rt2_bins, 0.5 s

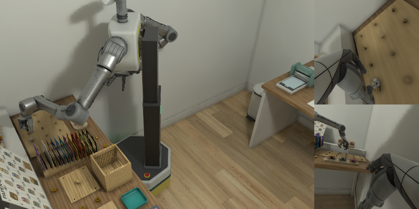R 163 -140 58, 32 54 -78, 87 16 47, 104, tips 9 -10 133, 25 112 135, 6 113 135, -11 113 131. L 627 373 62, -9 30 -95, -75 60 26, 21, tips 15 -25 122, 17 -77 124, 7 -47 80, -11 -43 71. Base. Camera -226 1709 1349, 3 -79 -62, -100 -4 0

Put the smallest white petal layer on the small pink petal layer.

0 128 128 128 128 128 128 0 128 128 128 128 128 128 128 128 128 128 128 128 128 129 125 115 145 58 202 128 128 128 128 128 128 128 128 128 128 128 128 128 128 128
